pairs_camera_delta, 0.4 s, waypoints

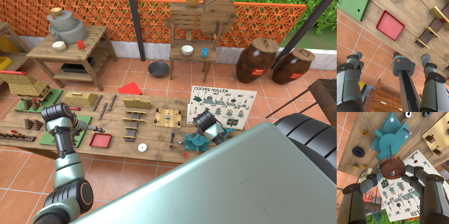R 203 104 765, 22 28 93, -63 -69 36, 45, tips 0 -32 145, 12 34 146, -12 27 146. L -429 132 709, 0 54 84, 90 -37 24, 126, tips 0 75 145, 12 -74 147, -12 -74 147. Base. Head -26 57. Camera 1680, 0 -54 -84

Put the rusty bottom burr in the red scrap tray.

R: position x=-4 y=-17 z=-27 rotation rx=+0.1 ry=-0.2 rz=+0.1 grip=-15 thumb thumb_x=+0 thumb_y=+36 thumb_z=-15 index index_x=+0 index_y=-32 index_z=-10 middle middle_x=+0 middle_y=-25 middle_z=-9 | L: position x=-1 y=+0 z=+0 | base forward=+0 left=+0 turn_left=+0.0
